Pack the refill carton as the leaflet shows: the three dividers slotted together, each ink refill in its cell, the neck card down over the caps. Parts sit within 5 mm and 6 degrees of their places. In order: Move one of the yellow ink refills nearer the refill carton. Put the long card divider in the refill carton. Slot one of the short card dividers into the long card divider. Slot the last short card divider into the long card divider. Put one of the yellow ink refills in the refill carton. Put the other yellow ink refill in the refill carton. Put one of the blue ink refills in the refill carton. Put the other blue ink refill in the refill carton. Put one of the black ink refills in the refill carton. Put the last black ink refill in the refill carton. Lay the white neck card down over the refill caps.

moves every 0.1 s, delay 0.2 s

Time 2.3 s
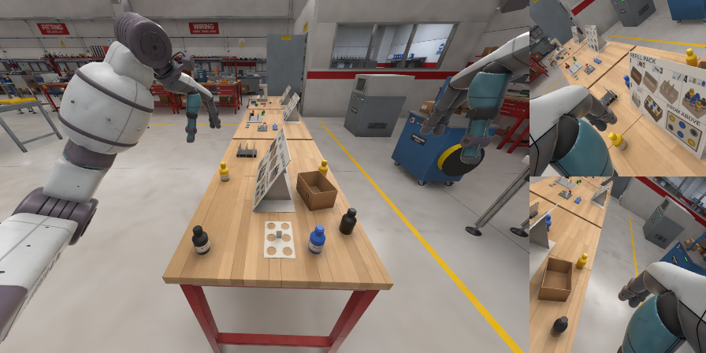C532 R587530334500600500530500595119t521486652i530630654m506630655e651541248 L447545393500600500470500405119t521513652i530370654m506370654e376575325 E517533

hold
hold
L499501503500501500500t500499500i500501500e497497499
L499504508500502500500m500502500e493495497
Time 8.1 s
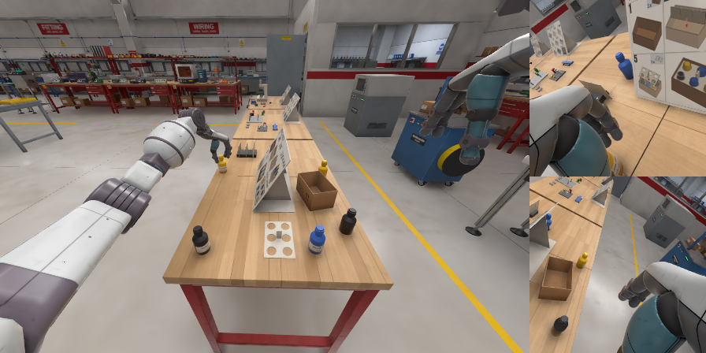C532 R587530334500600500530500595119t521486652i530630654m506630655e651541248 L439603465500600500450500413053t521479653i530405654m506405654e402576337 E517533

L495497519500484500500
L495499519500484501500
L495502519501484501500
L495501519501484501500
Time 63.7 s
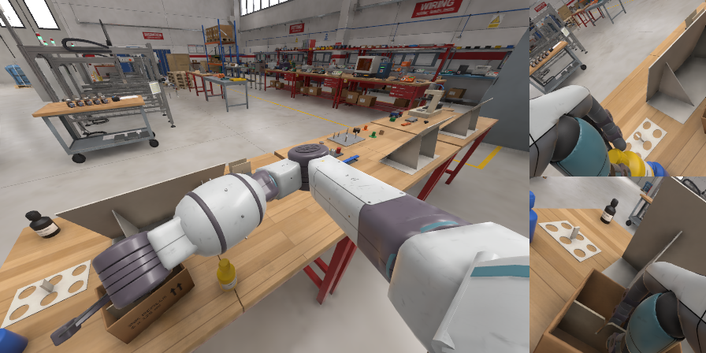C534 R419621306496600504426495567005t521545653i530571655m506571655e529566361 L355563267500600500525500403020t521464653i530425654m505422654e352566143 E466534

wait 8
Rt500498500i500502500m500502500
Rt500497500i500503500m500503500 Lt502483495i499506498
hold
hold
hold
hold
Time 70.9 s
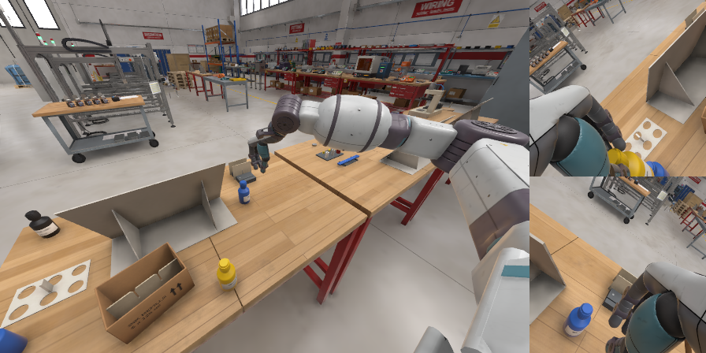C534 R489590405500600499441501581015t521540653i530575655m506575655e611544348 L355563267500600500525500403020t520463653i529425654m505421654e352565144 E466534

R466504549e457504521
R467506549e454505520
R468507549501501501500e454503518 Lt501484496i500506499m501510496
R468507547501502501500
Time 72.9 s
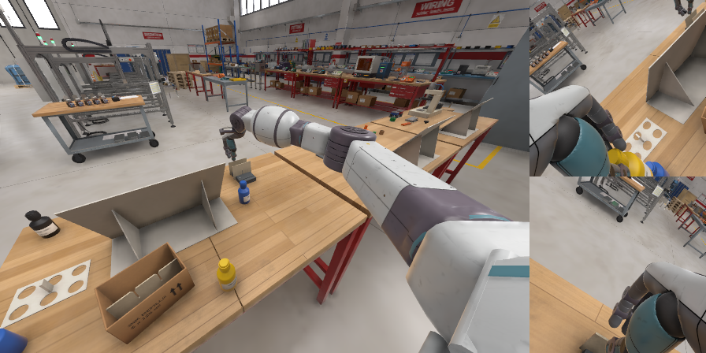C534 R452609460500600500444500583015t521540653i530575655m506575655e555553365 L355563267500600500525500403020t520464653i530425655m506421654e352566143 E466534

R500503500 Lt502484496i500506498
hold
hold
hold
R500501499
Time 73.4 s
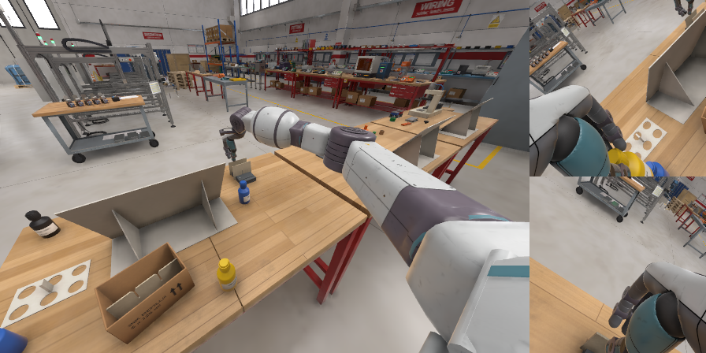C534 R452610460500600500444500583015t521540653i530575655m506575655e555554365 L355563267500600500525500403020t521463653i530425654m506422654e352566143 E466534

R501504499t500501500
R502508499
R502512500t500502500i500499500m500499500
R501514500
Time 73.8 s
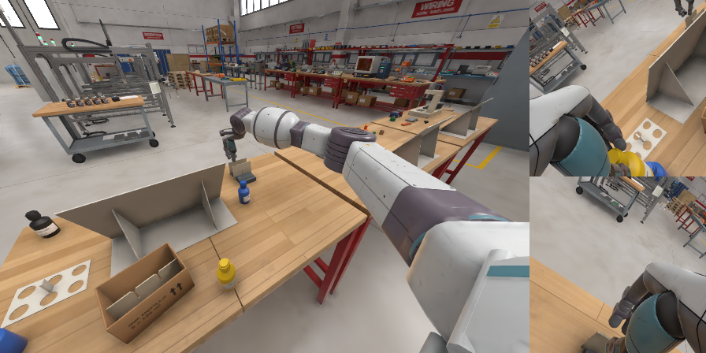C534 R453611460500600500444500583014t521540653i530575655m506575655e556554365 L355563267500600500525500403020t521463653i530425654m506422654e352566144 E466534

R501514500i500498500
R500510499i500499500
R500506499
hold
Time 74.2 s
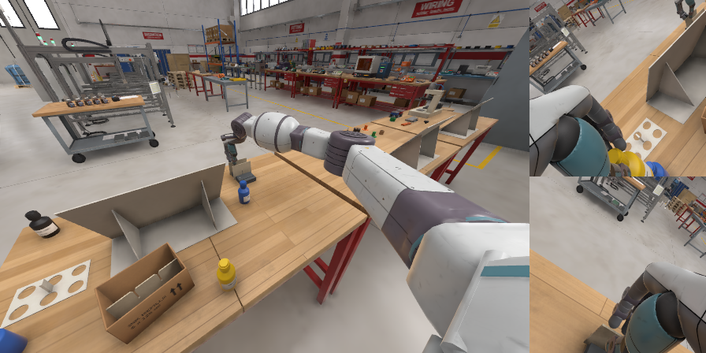C534 R453617460500600500444500583011t521542653i530573655m506574655e556557364 L355563267500600500525500403020t521463653i530425654m506422654e352566143 E466534

R500501500
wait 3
Rt500504500i500495500m500496500
Rt500506500i500494500m500494500
Ri500493500m500494500
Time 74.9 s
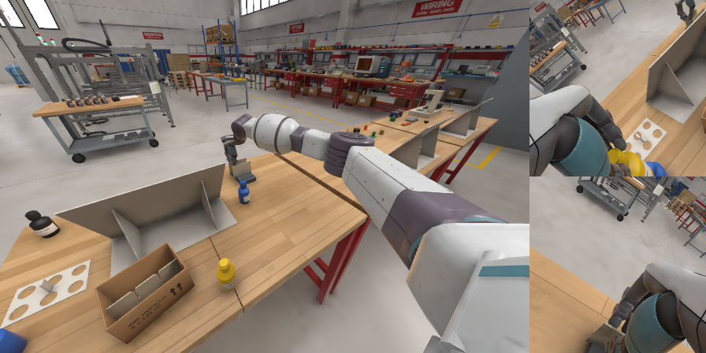C534 R453617460500600500444500583011t521542653i530573655m506574655e556557364 L355563267500600500525500403020t521463653i530425654m506422654e352566143 E466534

Rt500505500i500494500m500494500
Rt500501499i500497499m500499499
Rt501508497i499495497m500498498
Rt502514495i499492496m501497498
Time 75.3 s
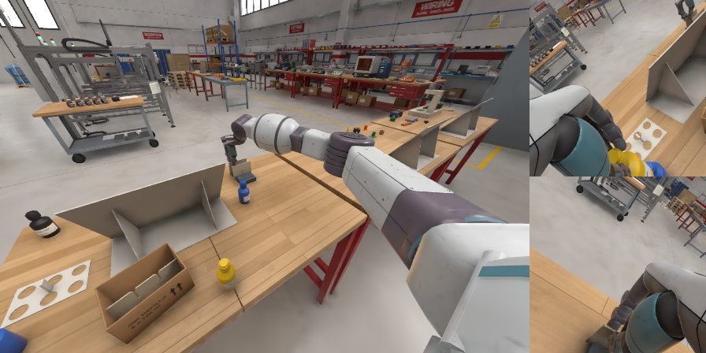C534 R453617460500600500444500583000t521546654i530567656m506567655e556557364 L355563267500600500525500403020t521463653i530425654m506422654e352566144 E466534

Rt502517494i499489495m501496498
hold
hold
R500498500e500495501
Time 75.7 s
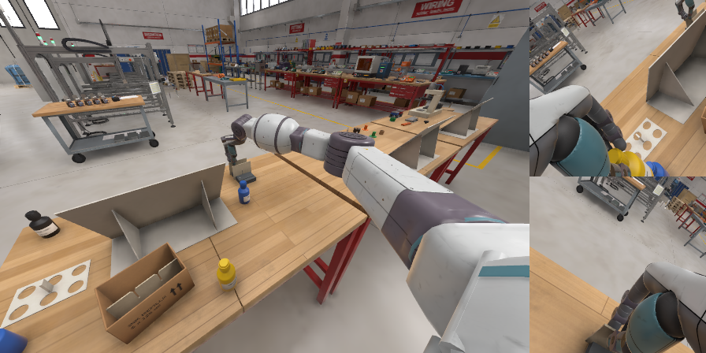C534 R453617460500600500444500583000t521548653i530567654m506567654e556557364 L355563267500600500525500403020t521463653i530425654m506422654e352566143 E466534

R500496500
R500492500
R500489500
R500486500
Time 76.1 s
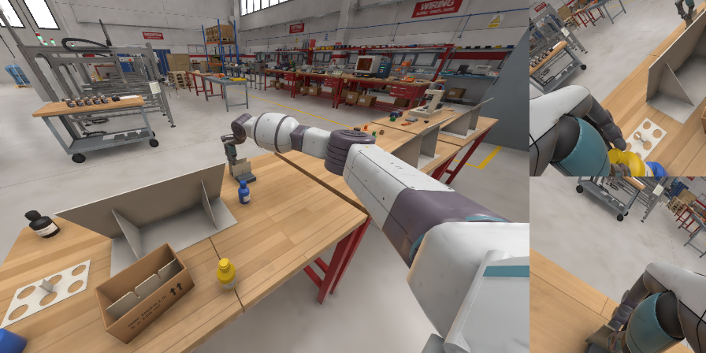C534 R453616460500600500444500583000t521549653i530567654m506567654e556556364 L355562267500600500525500403020t521463653i530425654m506422654e352565143 E466534

R500483500
R500479500
R501475501
R502470500
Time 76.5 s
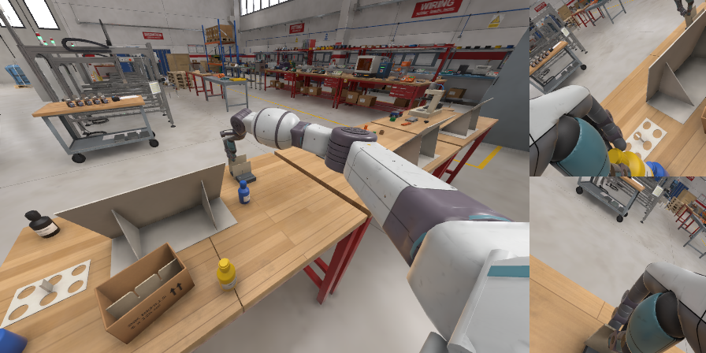C534 R453609460500600500444500583000t521549653i530566654m506568654e556553365 L355562267500600500525500403020t521463653i530425654m506422654e352565143 E466534

R503466499e503483501
R505463494
R508461489
R513466481
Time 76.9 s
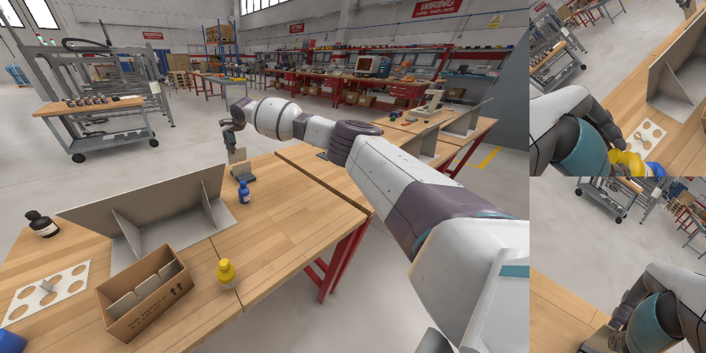C534 R454598460500600500444500583000t521549653i530566654m506568654e557549365 L355563267500600500525500403020t521463653i530425654m506422654e352566143 E466534

R517470475
R524480467e541491494
R528487460499499500500e547494491
R530491457499497500500e548497489
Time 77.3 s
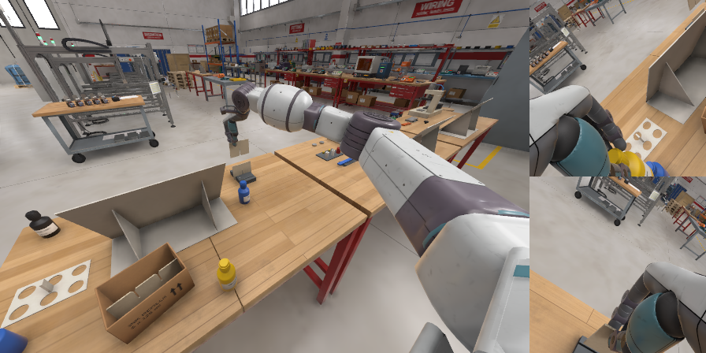C534 R461584449500600501444499583000t521549653i530566654m506568654e571543364 L355563267500600500525500403020t521463653i530425654m506422654e352566143 E466534

R529491456499495500500e547497487
R530494455499494499500e546498485
R531496453498493499500e545499483
R532498453498492500500e545500481
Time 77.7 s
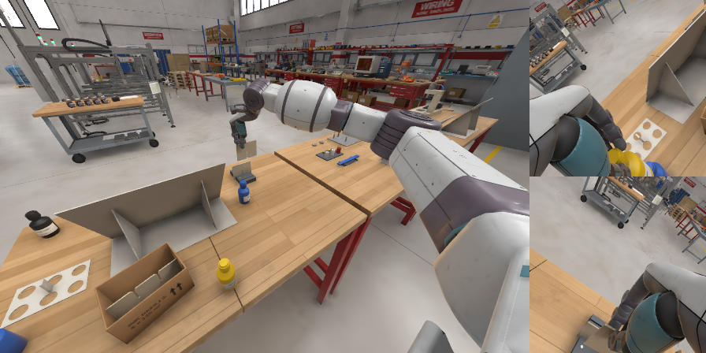C534 R472580432500600502440499580000t521549653i530566654m506568654e590542358 L355563267500600500525500403020t521463653i530425654m506422654e352566143 E466534

R532500453498492500500e544500479
R531500454498492500500e542500478
R529497454498492500500e540498477
R529500454498492499500e539500476
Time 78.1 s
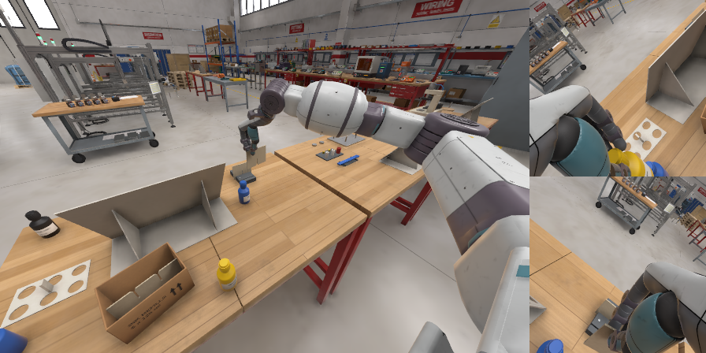C534 R485580413500600501432499573000t521549653i530566654m506568654e608542350 L355563267500600500525500403020t521463653i530425654m506422654e352566143 E466534

R528500453499492500500e538500474
R528500454499492500500e538498472 Lt502484496i499507498
R529500454499492500500e535497471
R529499454498492500500
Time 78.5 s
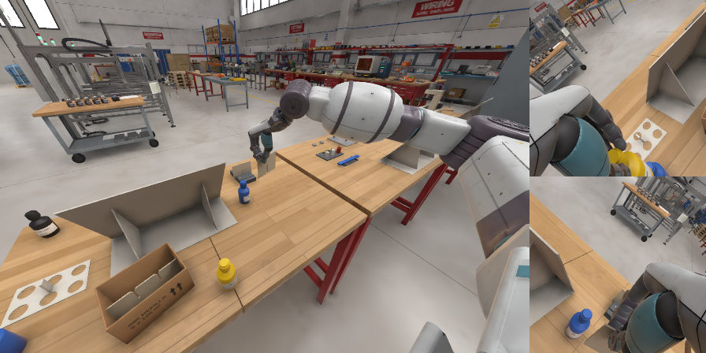C534 R496579394500600501424499565000t521549653i530566654m506568654e624541339 L355562267500600500525500403020t521463653i530425654m506422654e352565143 E466534

R527499453498491499500
R521499455498491499500
R514498457499490500500
R503500461499488500500
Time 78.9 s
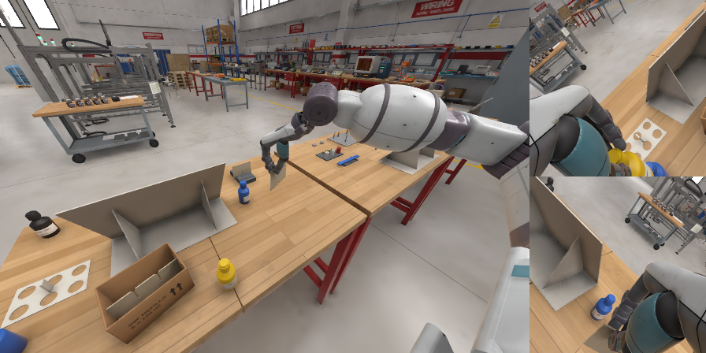C534 R507579376500600501417500556000t521549653i530566654m506568654e637541327 L355563267500600500525500403020t522463653i529425655m506422654e352566143 E466534

R491501463499486500500
R477502466498485500500
R467502469498484500500
R462502472499483500500
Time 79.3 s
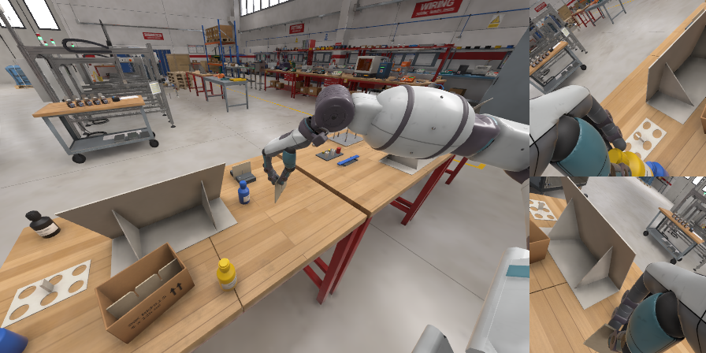C534 R504579361500600501409500541000t521549653i530566654m506568654e639540325 L355563267500600500525500403020t522463653i529425655m506422654e352566144 E466534

R462502473499482500500e470500529
R463501472499483500500
R462500471500483500500
R461501470500483500500
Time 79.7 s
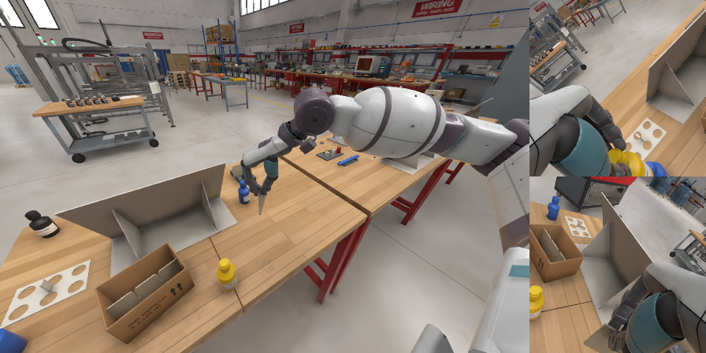C534 R490579349501600500402500517000t521549653i530566654m506568654e628540336 L355562267500600500525500403020t522463653i529425655m506422654e352565144 E466534

R461502470499482500500
R462502469499483501500e459502526
R462502468499483501500e458500525
R462502468500483501500e455500524
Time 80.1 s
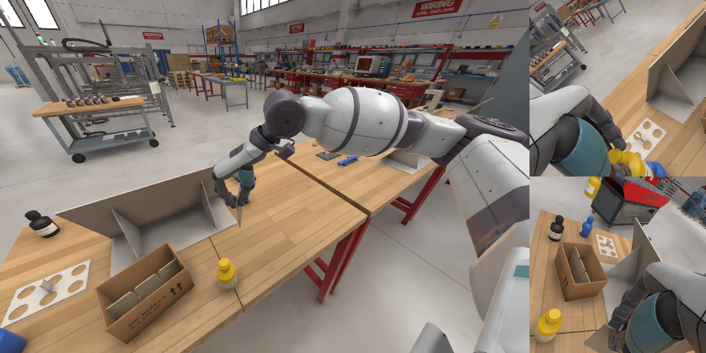C534 R476579338501600500400501496000t521549653i530566654m506568654e616542345 L355562267500600500525500403020t522463653i529425655m506422654e352565144 E466534

R462502469500483500500
R462502471500483500500
R465502474499484500500
R478501483499489501500
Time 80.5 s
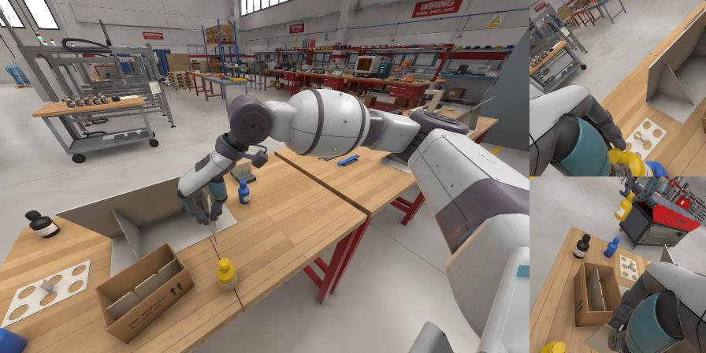C534 R458581324501600501405501470000t521549653i530566654m506568654e591543358 L355563267500600500525500403020t522463653i529425655m506422654e352566144 E466534

R492500493
hold
hold
hold
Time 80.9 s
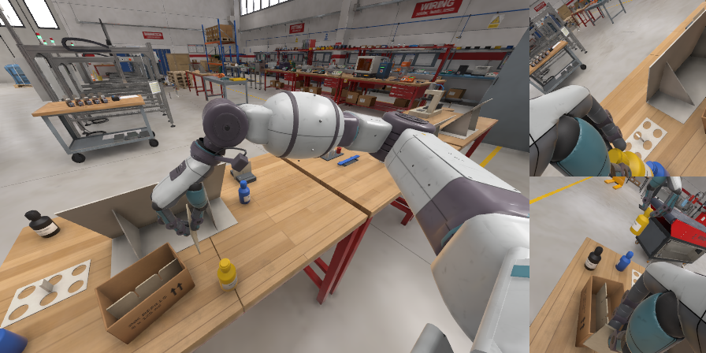C534 R453581320500600500408500460000t521549653i530566654m506568654e584544360 L355563267500600500525500403020t522463653i529425655m506422654e352566144 E466534

Lt500484496
hold
R499500501
hold
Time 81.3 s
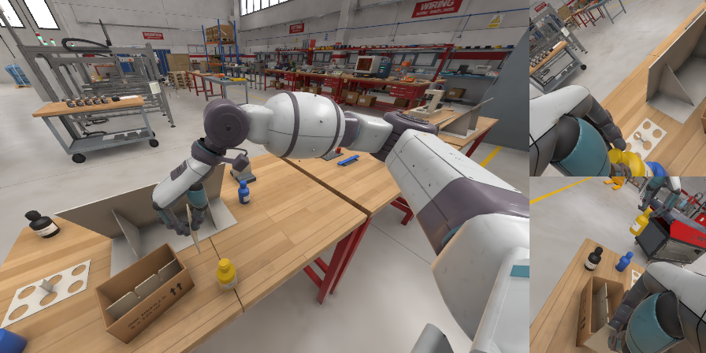C534 R453581320500600500408500461000t521549653i530566654m506568654e584544360 L355563267500600500525500403020t522464653i529425655m506422654e352566143 E466534

hold
hold
hold
R484501489500493500500e477498506
R468502477500487500500e454499511
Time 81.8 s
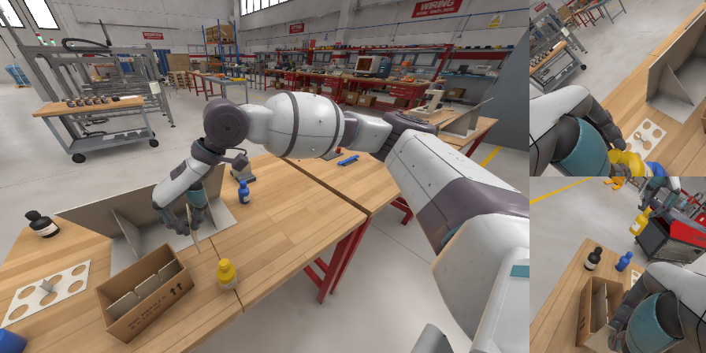C534 R453581320500600500408500461000t521549653i530566654m506568654e584544360 L355563267500600500525500403020t522464653i529425655m506422654e352566143 E466534

R458502470501483500500e441501513
R459503470501483500500e440504509
R462503471500483500500e442505506
R465502473500485500500e445504503
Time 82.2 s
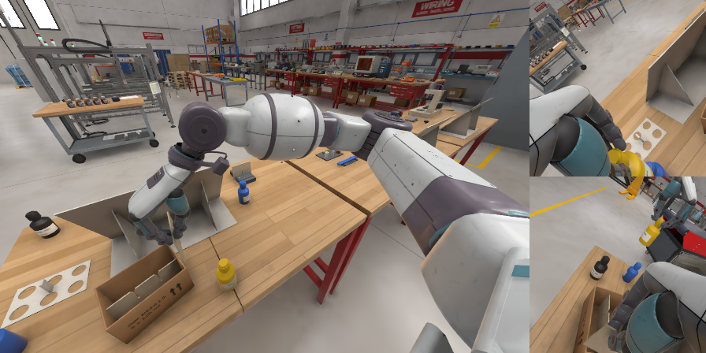C534 R441582311500600500416500445000t521549653i530566654m506568654e563544365 L355563267500600500525500403020t522464653i529425655m506422654e352566144 E466534

R470505476500488500500e453506501
R474508481500491501500e463507499
R480511486499494501500e474507498
R486513490
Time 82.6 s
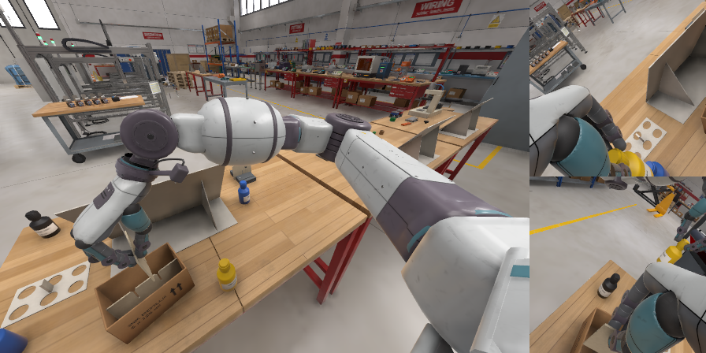C534 R428583302501600501428501431000t521549653i530566654m506568654e547546365 L355563267500600500525500403020t522464653i529425655m506422654e352566144 E466534

R491512493500499500500
R494511495
R496507497
R498505498500500501500
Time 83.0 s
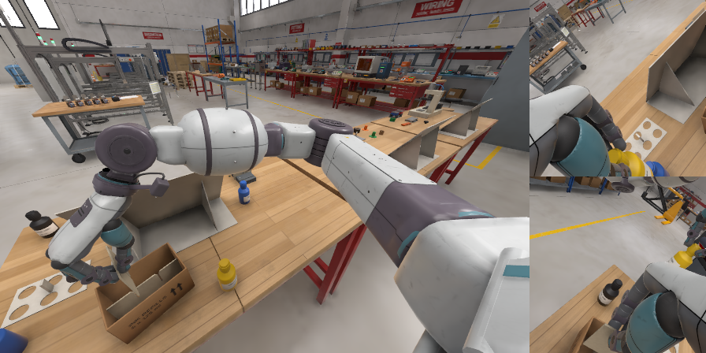C534 R421588297501600500432500427000t521549653i530566654m506568654e537549365 L355563267500600500525500403020t522464653i529425655m506422654e352566143 E466534

R499502499
hold
hold
hold
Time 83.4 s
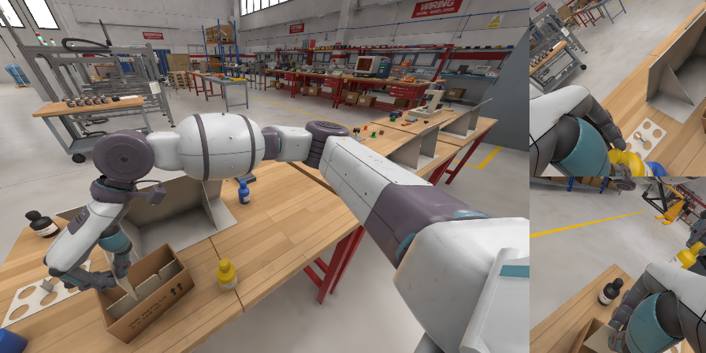C534 R420590296500600500432500427000t521549653i530566654m506568654e537550365 L355563267500600500525500403020t522464653i529425655m506422654e352566143 E466534

hold
hold
R501499499
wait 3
R500501500
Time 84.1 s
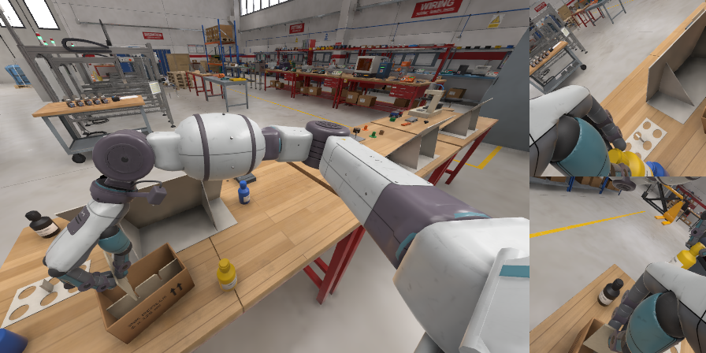C534 R421590296500600500432500427000t521549653i530566654m506568654e537550365 L355563267500600500525500403020t522464653i529425655m506422654e352566143 E466534

R500502500
R500504500499500501500
R499505500499501502500
R499506499499501503500
R500505499499501503500
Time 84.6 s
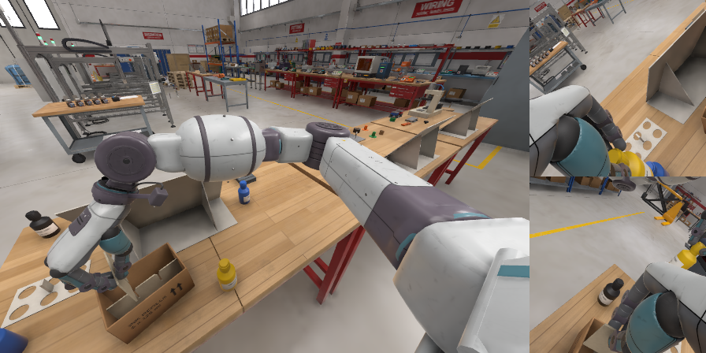C534 R420591296498600499432498427000t521549653i530566654m506568654e538551365 L355563267500600500525500403020t522464653i529425655m506422654e352566143 E466534

R500504499
R499503500
hold
hold
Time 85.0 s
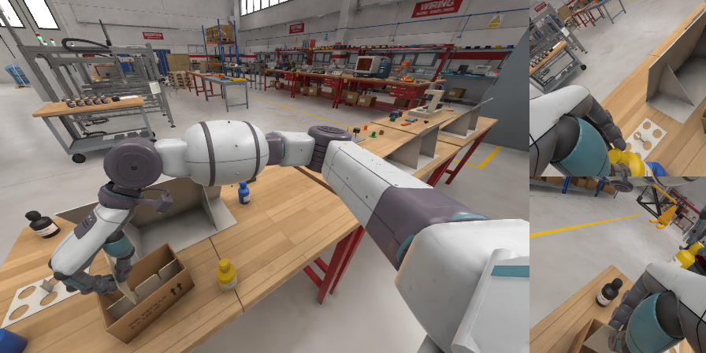C534 R420593296496600498431496428000t521549653i530566654m506568654e539553364 L355563267500600500525500403020t522464653i529425655m506422654e352566143 E466534

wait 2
R501501501
R501501502
R500501502 Lt499484495
R500501502
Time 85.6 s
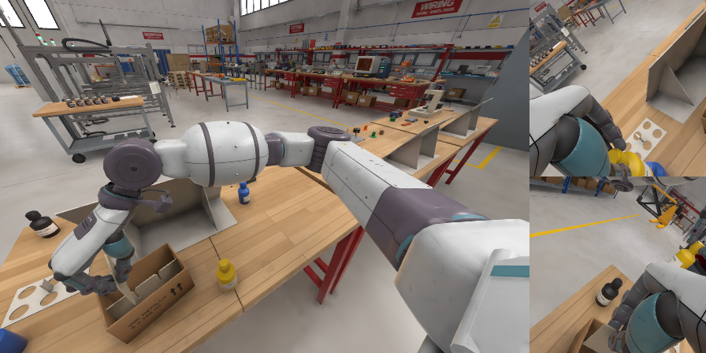C534 R420594296496600498431496428000t521549653i530566654m506568654e539554364 L355563267500600500525500403020t522464653i529425655m506422654e352566143 E466534

hold
hold
Rt503514495
hold
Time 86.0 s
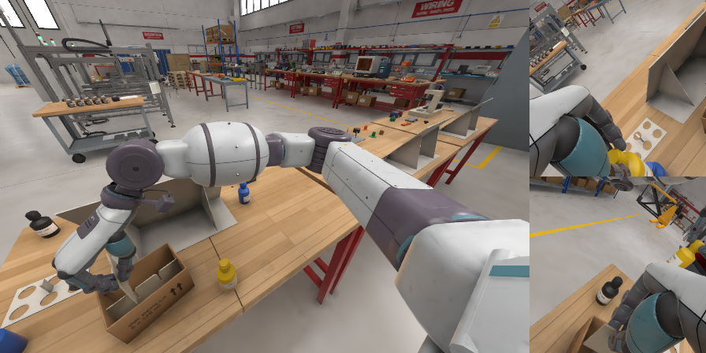C534 R420594296496600498431496428000t521549653i530566654m506568654e540554364 L355563267500600500525500403020t521464653i529425654m506422654e352566143 E466534

hold
R501500500500501501500
R501501500
R501503500
R501505499
R500507499
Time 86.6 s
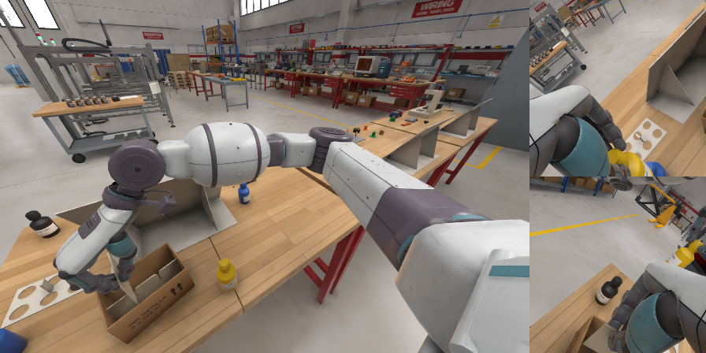C534 R420594296495600499431496428000t521549653i530566654m506568654e540554364 L355563267500600500525500403020t521464653i529425654m506422654e352566143 E466534

R500507500
R499505500
R500503500
hold
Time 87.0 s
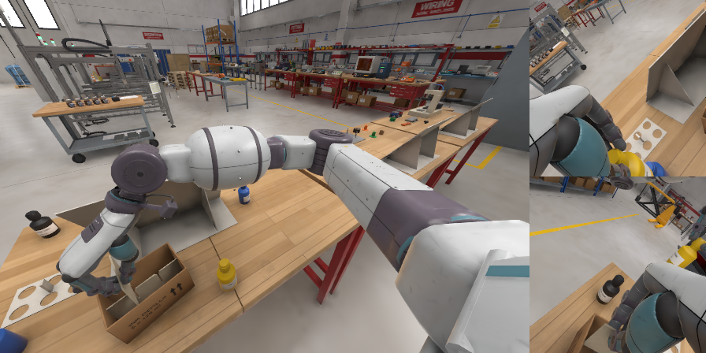C534 R420597296495600498431495428000t521549653i530566654m506568654e541556364 L355563267500600500525500403020t521464653i529425654m506422654e352566143 E466534

R500501500
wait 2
R500502500
R500504501 Lt501484496
R500507500e500500500
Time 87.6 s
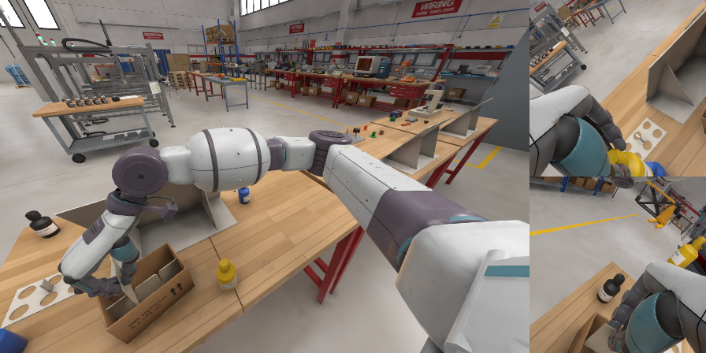C534 R420597296495600498431495428000t521549653i530566654m506568654e541556364 L355563267500600500525500403020t521464653i529425654m506422654e352566143 E466534

R500508500
R500509499
R500509500
R499509500
